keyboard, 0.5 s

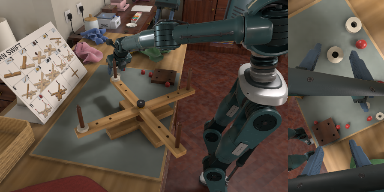R 90 393 1125, -23 87 -44, -90 -1 44, 54. L -146 600 1035, -27 86 43, 85 0 53, 60. Base. Camera 645, 0 59 80, 100 0 0

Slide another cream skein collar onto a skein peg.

L> f17
